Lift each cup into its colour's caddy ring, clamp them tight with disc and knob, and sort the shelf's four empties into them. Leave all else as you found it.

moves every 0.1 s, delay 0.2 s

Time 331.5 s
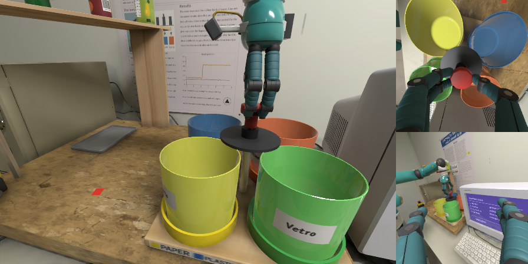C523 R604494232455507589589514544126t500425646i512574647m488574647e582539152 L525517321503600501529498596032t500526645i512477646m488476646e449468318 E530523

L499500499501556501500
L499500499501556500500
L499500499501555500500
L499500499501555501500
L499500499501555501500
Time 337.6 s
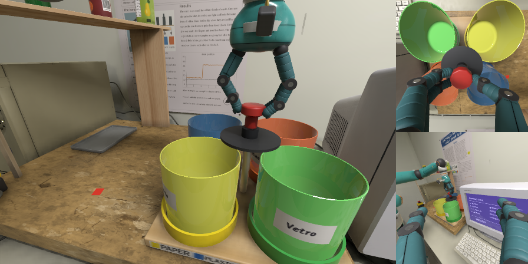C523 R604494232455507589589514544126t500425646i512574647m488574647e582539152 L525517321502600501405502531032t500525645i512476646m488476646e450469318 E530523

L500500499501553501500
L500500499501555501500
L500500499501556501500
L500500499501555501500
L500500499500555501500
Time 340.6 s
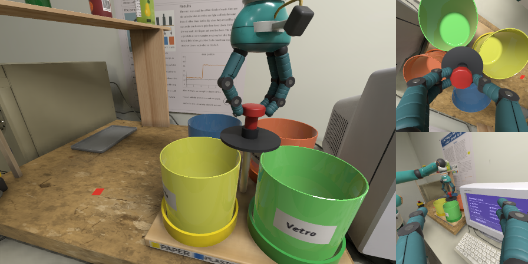C523 R604494232455507589589514544126t500425646i512574647m488574647e582539153 L525517320502600501402503482037t500528645i512474647m488474646e449468318 E530523

Lt500506500
hold
L500500500500494500500i500498500
L500500500500475500500
L500500500500455500500
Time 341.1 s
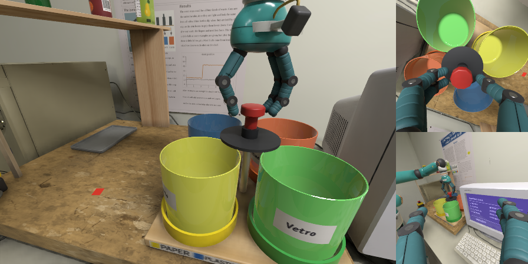C523 R604494232455507589589514544126t500425646i512574647m488574647e582539153 L525517320502600501402503482051t500535645i512467647m488467646e449468318 E530523

L500500500499447500500
L500500500499445499500
L500500500499445499500
L500500500499445500500
L500500500499445500500
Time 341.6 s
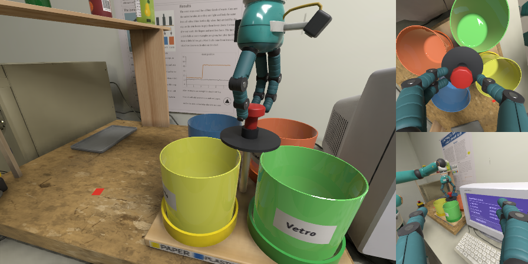C523 R604494232455507589589514544126t500425646i512574647m488574647e582539153 L525517320502600501450502413051t500535645i512467647m488467646e449468318 E530523

L500500500500445499500
L500500500500445499500
L500500500499445500500
L500500500499445500500e500497500
L501500500499446499500
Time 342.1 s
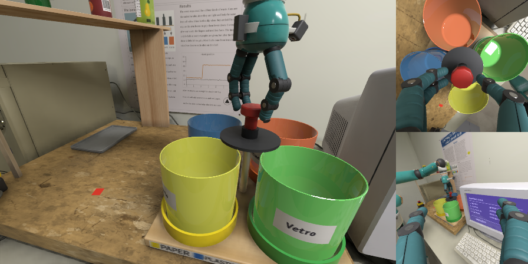C523 R604494232455507589589514544126t500425646i512574647m488574647e582539153 L525517321502600501549500413051t500535645i512467647m488467646e450469318 E530523

L500500500499446499500
L500500500499445500500
L500500500499445500500
L500500500500445499500
L500500500500445499500
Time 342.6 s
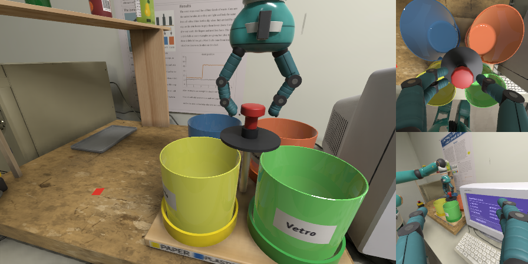C523 R604494232455507589589514544126t500425646i512574647m488574647e582539153 L525517320502600501600498498051t500535645i512467647m488467646e450468318 E530523

L500500500499445500500
L500500500499445500500
L500500500499445500500
L500500500499445499500
L500500500499445499500
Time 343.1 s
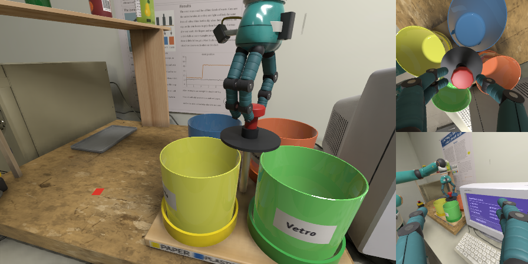C523 R604494232455507589589514544126t500425646i512574647m488574647e582539153 L525517321502600501553498585051t500535645i512467647m488467646e450468318 E530523

L500500500499445499500
L500500500499446500500
L500500500499446500500
L500500500499445499500t500495500i500505500m500504500
L500500500499445499500t500488500i500512500m500511500
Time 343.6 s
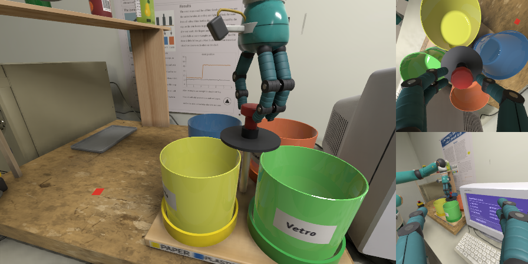C523 R604494232455507589589514544126t500425646i512574647m488574647e582539153 L525517321502600501454500589051t500535645i512467647m488467646e450469318 E530523

L500500500499450500500i500512500m500511500
L500500500500470500500i500507500m500507500
L500500500500490500500t500493498i500504499m500504499
Lt500481493i500513495m500512496
Lt500471487i500521492m500520493
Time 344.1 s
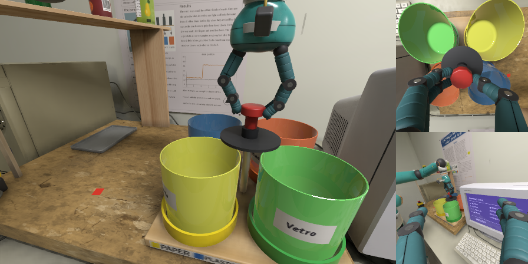C523 R604494232455507589589514544126t500425646i512574647m488574647e582539153 L525517321502600501405502530035t500527646i512475647m488475647e450469318 E530523

Lt500473488m500519493
Lt500471487i500523491m500522492
L501500500500505500500i500523492
L501500499500525500500
L501500499501545500500
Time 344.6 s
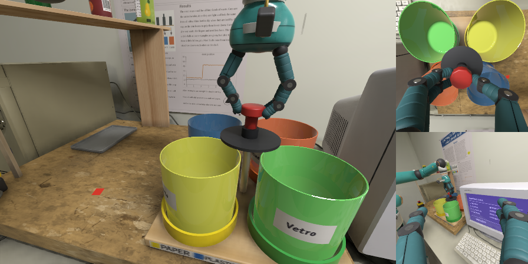C523 R604494232455507589589514544126t500425646i512574647m488574647e582539153 L525518321502600501406502533032t500525645i512476646m488476646e450469318 E530523

L501500499501554501500
L500500499501556501500
L500500499501556501500
L500500498501556501500
L500500498501556501500
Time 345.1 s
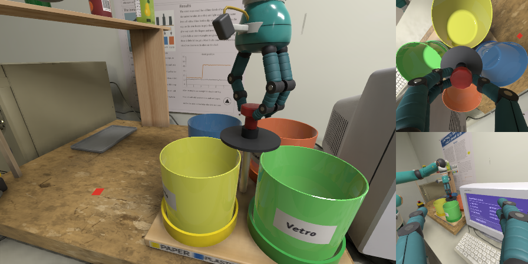C523 R604494232455507589589514544126t500425646i512574647m488574647e582539152 L525518321502600501472500596032t500525645i512477646m488476646e450469318 E530523

L499500498501556500500
L499500498501556500500
L499500498501556501500
L499500498501556501500
L498500499501556500500
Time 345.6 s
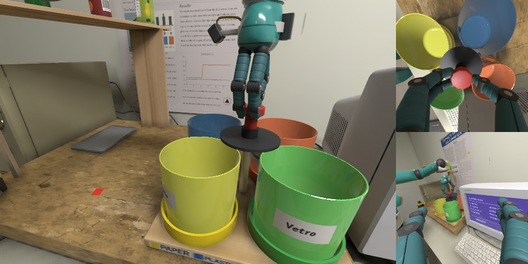C523 R604494232455507589589514544126t500425646i512574647m488574647e582539152 L525518321502600500568498573032t500525645i512477646m488477646e450469318 E530523

L498500499501556500500
L498500499502556500500
L498500499502556500500
L498500500501555500500
L498500500501555501500
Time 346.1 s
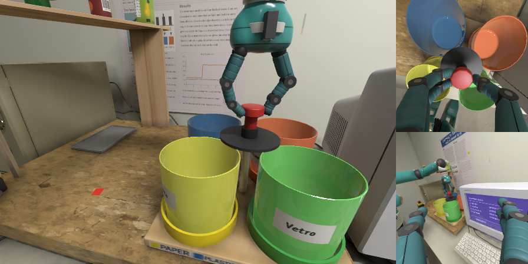C523 R604494232455507589589514544126t500425646i512574647m488574647e582539152 L525518321502600501597498478032t500525645i512477646m488477646e449468318 E530523

L498500500501551501500
L498500500500531500500
hold
L498500500500502500500
hold
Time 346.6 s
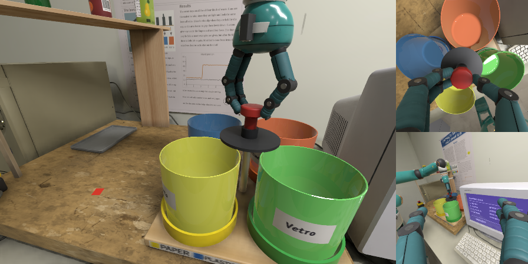C523 R604494232455507589589514544126t500425646i512574647m488574647e582539153 L525518321502600501562499421032t500525645i512477646m488477646e450468318 E530523

L498500500500506500500
L498500501500524500500
L498500501501543501500
L498500501501551501500
L498500501501548500500
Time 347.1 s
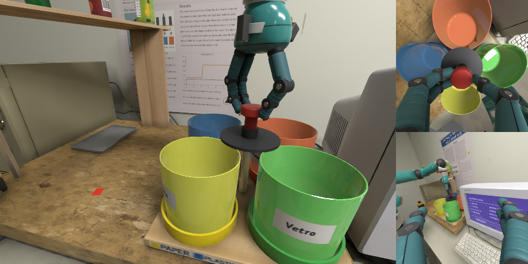C523 R604494232455507589589514544126t500425646i512574647m488574647e582539153 L525518321502600501533500405032t500525645i512477646m488477646e450468318 E530523

L498500501500530500500
hold
hold
L499500501500504500500
L499500501501517500500
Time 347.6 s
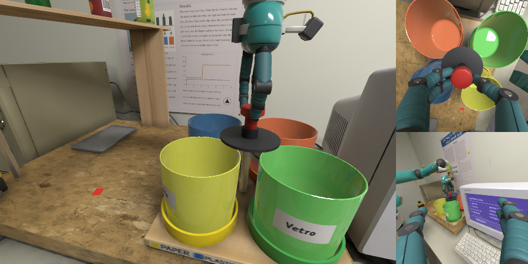C523 R604494232455507589589514544126t500425646i512574647m488574647e582539153 L525518320502600501489501401032t500525645i512476646m488477646e449468318 E530523

L499500502501529501500
L499500502500522501500
L499500501500509500500
Li500523491m500520493
hold
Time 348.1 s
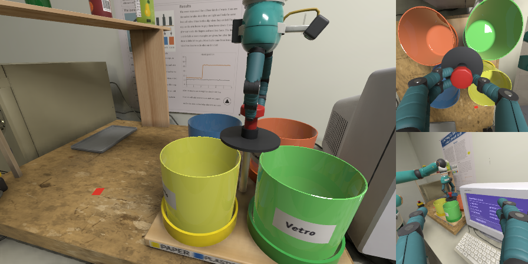C523 R604494232455507589589514544126t500425646i512574647m488574647e582539153 L525518321502600500462501407031t500525645i512476646m488477646e449468318 E530523

Lt500478492i500518494m500515496
L500500501500501500500t500492498i500506499m500505499
L500500501500499500500t500501500i500499500m500499500
Lt500502500i500498500m500498500
Lt500503500i500497500m500497500
Lt500503500i500496500m500496500
L500499500t500508500i500491500m500491500
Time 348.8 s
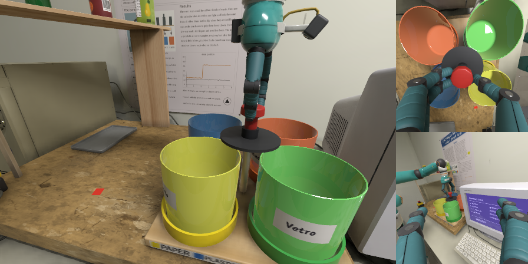C523 R604494232455507589589514544126t500425646i512574647m488574647e582539153 L525518321502600501464501407037t500528645i512474647m488475646e449468318 E530523

L500493500
L500485500t500505500
L500480500m500497501
L500480500500497500500
L500487500500480500500
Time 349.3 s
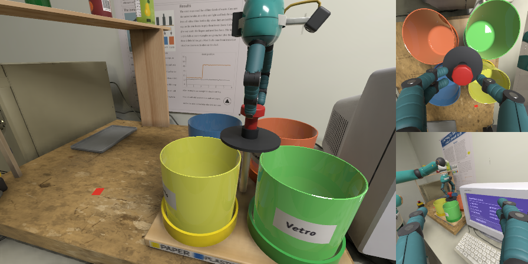C523 R604494232455507589589514544126t500425646i512574647m488574647e582539153 L525513321502600501463502407053t500536645i512466647m488467646e450465318 E530523

L500495500499462500500
L500499500499454500500
L500499500499453500500
L500499500500453500500
L500499500500453500500
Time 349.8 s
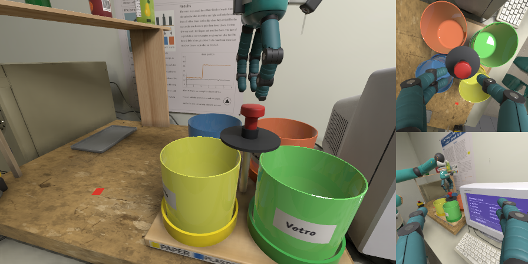C523 R604494232455507589589514544126t500425646i512574647m488574647e582539153 L525509321502600501518500402054t500536645i512465647m488465647e450463318 E530523

L500499500499453499500
L500499500499452499500
L500499500499452500500
L500499500500456500500e500494500
L500499500500473500500
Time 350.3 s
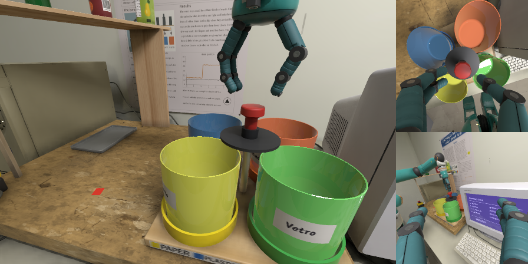C523 R604494232455507589589514544126t500425646i512574647m488574647e582539153 L525508321502600501588498453054t500536645i512465647m488465647e450463317 E530523

L500500500500490500500
hold
hold
E500498
E503484
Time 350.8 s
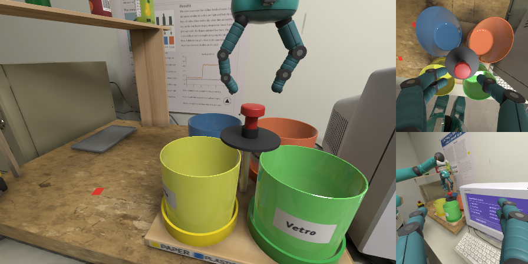C523 R604494232455507589589514544126t500425646i512574647m488574647e582539153 L525508321502600501599498485054t500536645i512465647m488465647e450461318 E530523

E508463
E511449
E510453
hold
hold
hold
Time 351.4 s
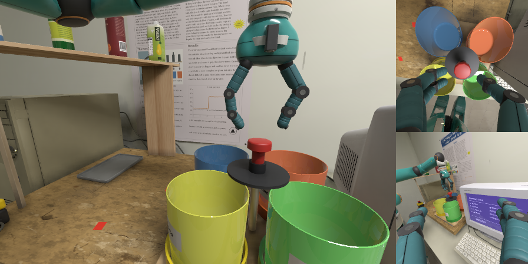C512 R605499227459507591591514540126t500425646i512574647m488574647e579544149 L529513319502600501598498481054t500536645i512465647m488465647e454466319 E533512

hold
hold
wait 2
L495498500501499499500i500499500m500499500
L487496500502498499500
L474492501503498500500
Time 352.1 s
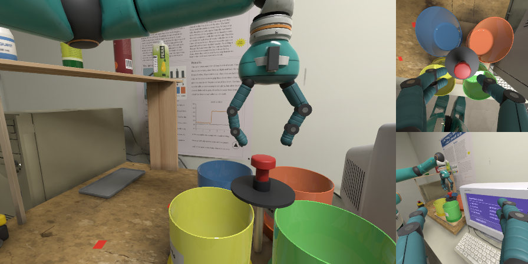C510 R605500226459507591591514539126t500425646i512574647m488574647e578545148 L529514319502600501598498481054t500536645i512465647m488465647e453467320 E533510

L463489502504499500500
L455486502504499500500
L450485502504499500500
L450484502504499500500
L450483502503499500500
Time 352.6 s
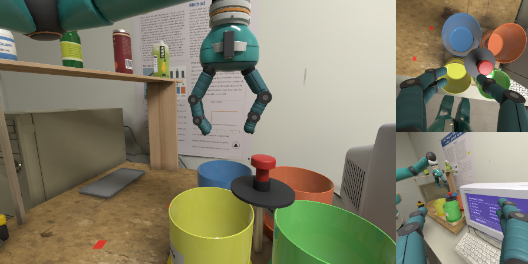C510 R605500226459507591591514539126t500425646i512574647m488574647e579545148 L508507320503600509599498483055t500536645i512464647m488464647e433463320 E533510

L451483501503499500500
L451481501503498500500
L451480501503498500500
L452479501503498500500
L453478500503497500500
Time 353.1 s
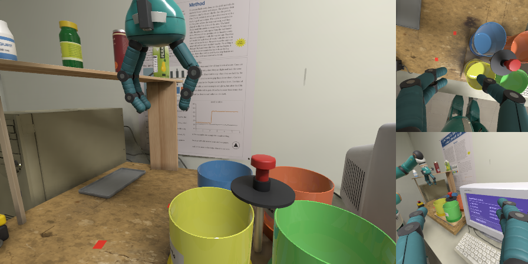C510 R605500226459507591591514539126t500425646i512574647m488574647e579545148 L481497321504599516599498486055t500536645i512464647m488464647e406456310 E533510

L453477500503497500500
L453476500503497501500
L454475501503497501500
L455474502502496500500
L455474504502496500500
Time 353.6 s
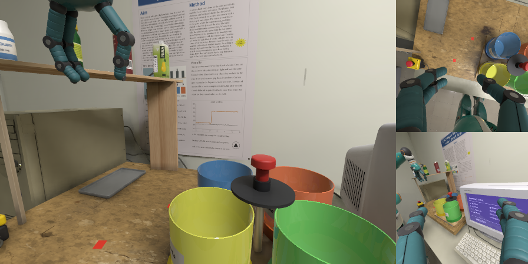C510 R605500226459507591591514539126t500425646i512574647m488574647e579545148 L455484322503597523600499491055t500536645i512464647m488464647e384447290 E533510

L455474507502496501500
L456473509502496501500e486497473
L457473512502496500500
L458473515502495500500
L459474517501495501500
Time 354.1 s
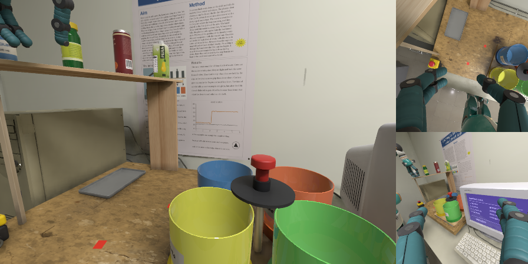C510 R605500226459507591591514539126t500425646i512574647m488574647e578545148 L431470326502596527600498498055t500536645i512464647m488464647e373444272 E533510

L460473519501495501500
L461473521502495501500e502496501
L461474522501495501500e505491502
L461474524501495501500e508489505
L462475525502494501500e510491510
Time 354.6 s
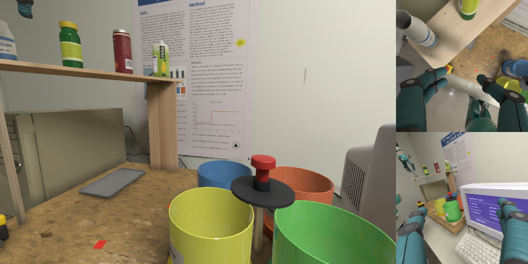C510 R605500226459507591591514539126t500425646i512574647m488574647e578545148 L409455337499596529600499507055t500536645i512464647m488464647e374442270 E533510

L464479525503494501500e510493511
L467484523503494502500e511491509
L476492518503494502500e508490502
L487500512503495502500e504491496
L494501506e501492493
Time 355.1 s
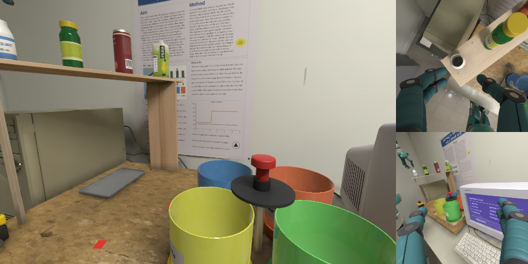C510 R605500226459507591591514539126t500425646i512574647m488574647e579545148 L390445349495595531598500518055t500536645i512464647m488464647e379437274 E533510

L498501502501499500500e501494495
Le501495495
hold
hold
hold
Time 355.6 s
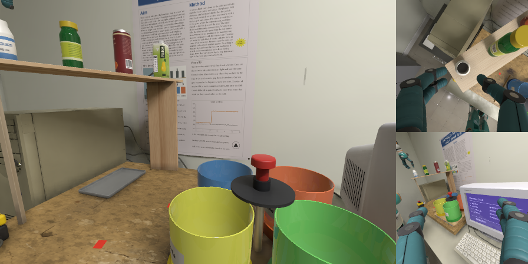C510 R605500226459507591591514539126t500425646i512574647m488574647e579545148 L389445351493594533598500521055t500536645i512464647m488464647e380434272 E533510

hold
L500505503t500496501i500504500m500505500e500497497
L500510506i500505500e501496496
L499515508t500499500i500501500m500501500e500497496
L499519509t500496499i500504499m500504499e499500498
L499516507t500496500i500504500m500504500
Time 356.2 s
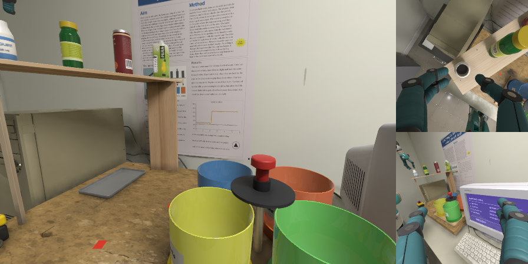C510 R605500226459507591591514539126t500425646i512574647m488574647e579545148 L389450353493594533598500521048t500533646i512468647m488468647e380433271 E533510

L499513505t500495500i500505500m500505500
Lt500495500i500504500m500505500
L500501500t500495500i500505500m500505500
Lt500495500i500505500m500505500
Lt500495500i500505500m500505500
